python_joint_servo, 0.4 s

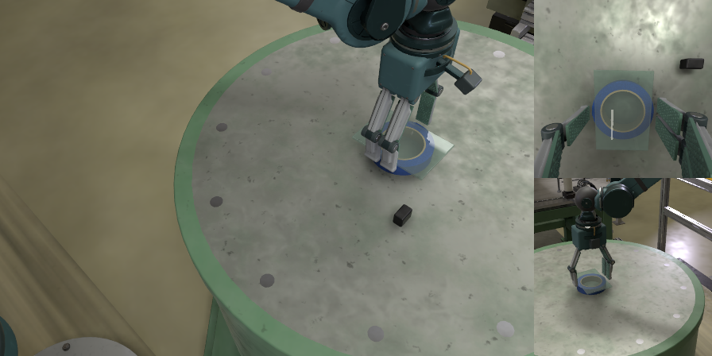R joints 73 46 127 0 90 -118, 311 -920 44, 0 0 -100, -71 71 0, 118. Torso joints 180. Camera -272 -738 707, 60 7 -79, 0 -100 -10
arm.servo_j([1.274, 0.803, 2.223, -0.001, 1.570, -2.060])
arm.gripper.move(0.118)
torso.move(0.180)

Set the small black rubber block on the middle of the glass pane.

arm.servo_j([1.274, 0.798, 2.218, -0.001, 1.570, -2.060])
arm.gripper.move(0.125)
